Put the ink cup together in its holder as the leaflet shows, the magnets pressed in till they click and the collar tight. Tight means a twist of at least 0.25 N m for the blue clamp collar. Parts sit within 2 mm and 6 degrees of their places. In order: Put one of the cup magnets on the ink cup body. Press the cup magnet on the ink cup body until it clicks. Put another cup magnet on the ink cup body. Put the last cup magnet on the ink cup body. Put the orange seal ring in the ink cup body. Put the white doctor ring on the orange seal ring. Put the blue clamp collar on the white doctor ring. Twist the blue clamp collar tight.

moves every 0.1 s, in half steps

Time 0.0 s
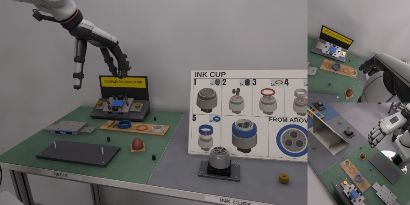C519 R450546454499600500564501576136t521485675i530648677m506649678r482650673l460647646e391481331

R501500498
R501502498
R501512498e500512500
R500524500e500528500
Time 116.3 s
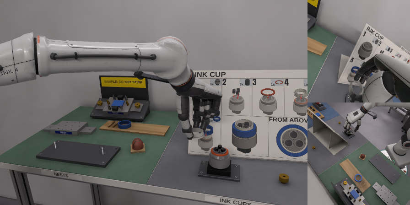C519 R527584428505600504561494579038t522537676i533596677m509598677r486561579l469560572e410520356

R574498444493500502500
R562506452494502501500
R547514464496502499500
R530516476496500499500
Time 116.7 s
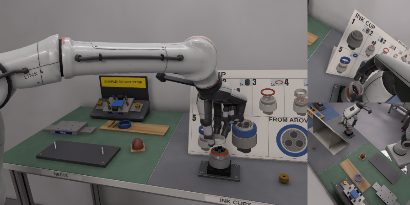C519 R539586418503600501562497579038t522537676i533596677m508598677r486561579l469560572e421522358

R514514489
R504512495
hold
hold
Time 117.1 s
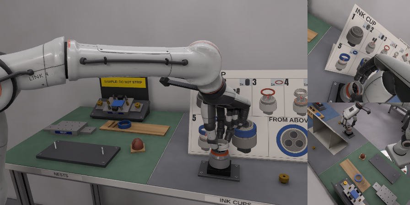C519 R540589417504600500562498579038t522537676i533596677m508598677r486561579l469560572e423522359

hold
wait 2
R497498500
R496498502
hold
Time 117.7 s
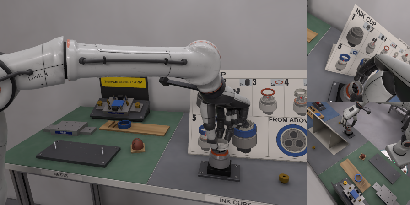C519 R540589417504600500562498579038t522537676i533596677m508598677r486561579l469560572e423522359

Rt499508499
hold
hold
R498502499t500509498i500496499m500493498
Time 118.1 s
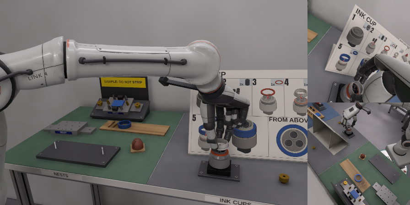C519 R540589418504600500562498579038t521537676i533596677m508597677r486561579l469560572e423522359

R498508496
R498510496
R498510499502502501500
R498508499
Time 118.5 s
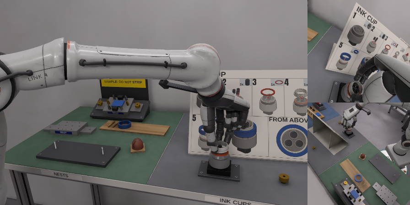C519 R540591417503600500562498578038t521537676i534595677m508597677r486561579l469560572e423522358

R500506500500500500500
R500502500
R500500500
R501500498
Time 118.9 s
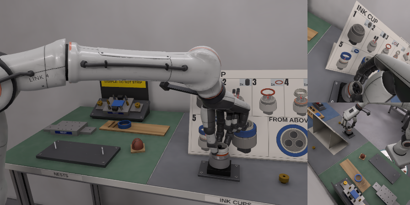C519 R540592417503600500562498578038t521537676i533595677m508597677r486561579l469560572e423522359

R500500500
R497502500t501510498m500494499
R496502499
hold
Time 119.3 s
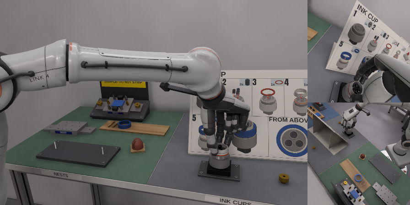C519 R540592417503600500562498578038t521537676i534595677m508597678r486561579l469560572e423522359

R498498496t501508498i500497500
R500500497t501506499i500498500m500495498
hold
hold
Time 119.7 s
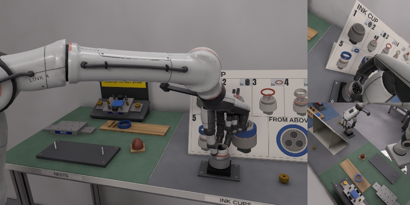C519 R540592417503600500562498578038t521536676i534595678m509597678r486561579l469560572e423522359

R497500500t500507499
hold
R498500499
hold
Rt500505499i500498500m500497499
Rt500502500i500499500m500499500
R498498499t500499500i500501500m500501500
Rt500499500m500501500
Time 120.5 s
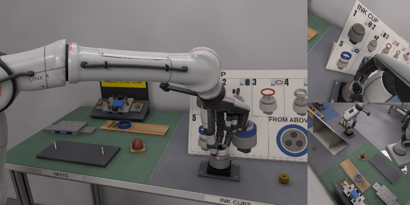C519 R540592417503600500562498578040t521536677i534596678m509598678r486561579l469560572e423522359

Rt500498500i500502500m500502500
R500496500t500497500i500503500m500502500
Rt500494500i500506500m500505500r500499502l500499502
R497490500t500489500i500511500m500510500r500500505l500500504
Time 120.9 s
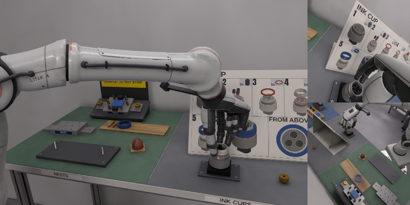C519 R540592417503600500562498578050t521531677i534602678m509603678r486560581l468559574e423522359

R492482504500502500500t500486500i500514500m500514500r500498505l500499505
R480474512503506500500m500510500r500496506l501497508
R467470522506508499500r500497506l502496505
R445474536506512499500i500502500r500500503l501498504
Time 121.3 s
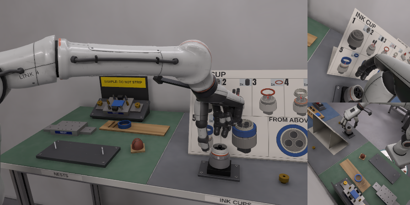C519 R535587421503600502566496575074t521518677i534614678m509615678r486557589l470555582e419521358

R427480546507518498500r500500503l501500503
R415486554510520498500r500500503
R408492559511520496500r500500503
R410498561511520496500r500500503
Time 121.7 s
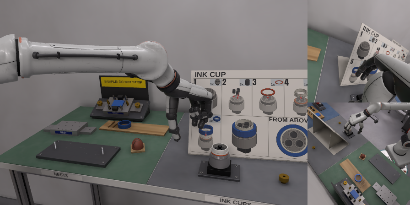C519 R517585433507599508576489564075t521518677i534615678m509615678r486557592l470556584e403519353

R411498562510520498500r500500502
R414498564511520499500
R420498564510520500500
R424500565509520502500
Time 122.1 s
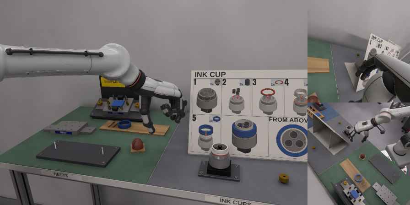C519 R499585447510598514585484550075t521518677i534615678m509615678r486557594l470556584e394520346

R425500570509520502500
R425500576510520503500
R429498581510520503500
R435500584509520505500
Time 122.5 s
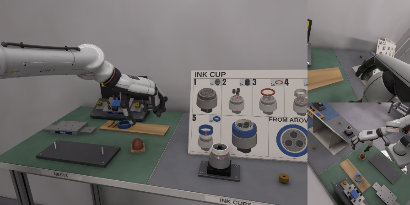C519 R483585464512597519592482534075t521518677i534615678m509615678r486557594l470556584e396519345

R435502586511520506500
R438502589512520507500
R442504590512520507500
R444510588512520507500
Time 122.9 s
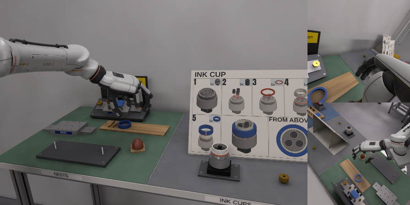C519 R470585484512596525597484517075t521518677i534615678m509615678r486557594l470556584e402519357

R444516588512520507500
R450522578511518506500
R455526564510516503500
R466526545509512502500
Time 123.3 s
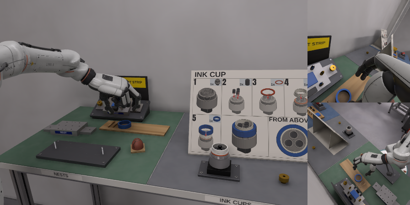C519 R460590499513595530599486503075t521518677i534615678m509615678r486557594l470556584e403522373

R480520525506508502500
R491510511504504501500
hold
hold
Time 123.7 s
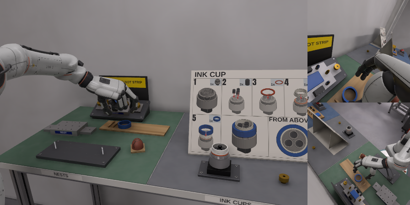C519 R457593504514594532599486498075t521518677i534615678m509615678r486557594l470556584e403523377

hold
hold
hold
R503498497
R504498495
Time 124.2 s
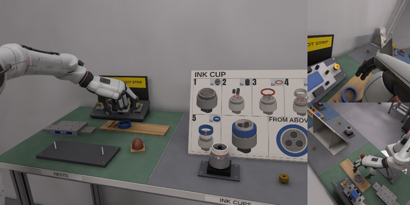C519 R458593503514594532599486498075t521518677i534615678m509615678r486557594l470556584e403523377

hold
hold
R501502498496500502500
R502506501492500504500
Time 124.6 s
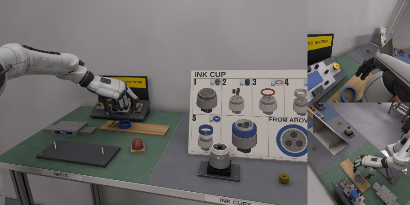C519 R458594503513595530599487499075t521518677i534615678m509615678r486557594l470556584e404523378

R504514508488498506500
R506520512481498508500
R507528513477498510500
R507530513476498511500
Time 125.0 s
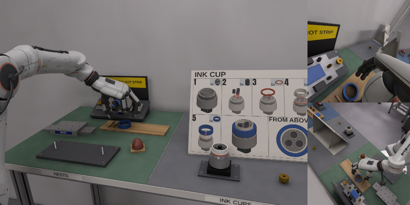C519 R459599505506599515600493502075t521518677i534615678m509615678r486557594l470556584e405526387

R507528513476498511500
R506524512480498509500
R504516508485498506500
R503508503492500504500
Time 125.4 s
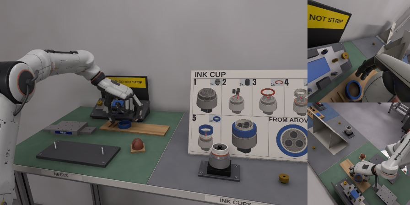C519 R459604507500600501600500503075t521518677i534615678m509615678r486557594l470556584e408533398

R503502500496500502500
R501500498
hold
hold
R500506497t500503500i500497500m500497500
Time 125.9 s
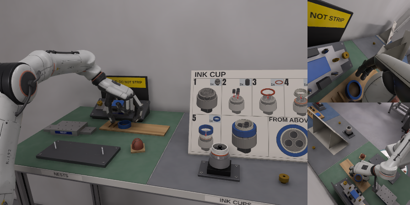C519 R459604508500600500600500503075t521518677i534615678m509615678r486557594l470556584e409534400

R500514497t500509500i500492500m500492500
R500520497t500512500i500488500m500488500
R500516497t500511500i500488500m500488500
R501514496t501510500i500495500m500495500
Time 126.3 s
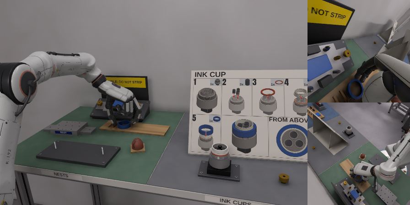C519 R459607508499600500600501503055t521526677i534602678m509603678r486557594l470556584e409534400

Rt501505500i500495500
Rt501505499i499498500m500497499r500500499
Rt502517496i499492498m500491497r500500496l500500497
Rt503529494i498487497m500486496l501500496
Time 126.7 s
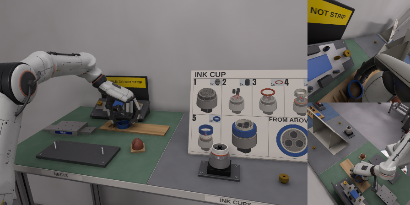C519 R459607508498600500600502504052t521526676i534600678m509600677r486557592l470556583e409534400

R503512497t503532493i498487497m500487496r500500496l501501496
Rt502529494r500500496l501501496
Rt501524495i499491498m500490497r500500496
Rt501518497i499493499m500493498r500501496l500501497
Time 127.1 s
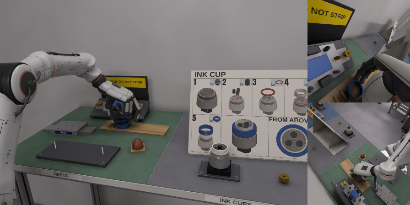C519 R459607508499600500600501503049t521528676i534598677m509599677r486557587l470557578e409534400

Rt501513498i500496499m500495499
R504508495t500508499i500498500m500497500r499502499
R503502497t500507500i500498500m500498500r499501501l500499502
R503494497i499498500r500500503
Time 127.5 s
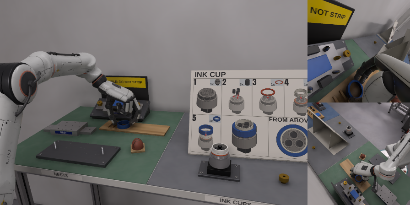C519 R459607508499600500600501503051t521527676i534599678m509600678r486558585l469557577e409534400

R501488496l501499503
R501482496r500500502
R500480497501500498500t500507499i500495499m500495499
R500486497t501505499i500496499m500495499
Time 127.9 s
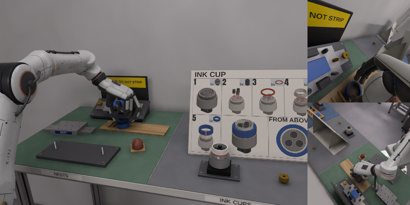C519 R459604507500600500600500503041t521534676i533597678m509597677r486558588l470556580e409533399

Rt501505499i500496499
Rt500499501i500502501m500502501r500499506l500499505
Rt500501501i500501501m500501501r500499505
Rt499499501i500503501m500503501r500500504
